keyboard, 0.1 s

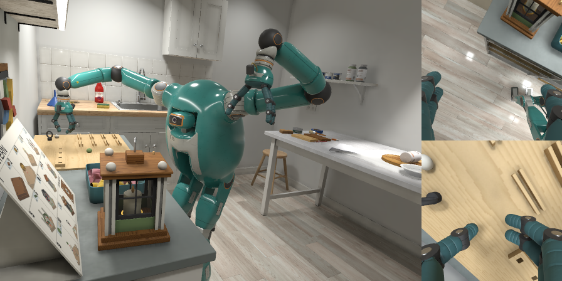R -729 364 1450, 0 100 0, 99 0 -12, 35, tips 0 -27 145, 12 25 146, -12 25 146. L 128 113 863, -19 95 -23, -78 0 63, 126, tips 0 75 145, 12 -74 147, -12 -74 147. Base. Camera 451, 2 23 97, 100 -10 0

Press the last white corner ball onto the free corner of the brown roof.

R> a3 r1 w4
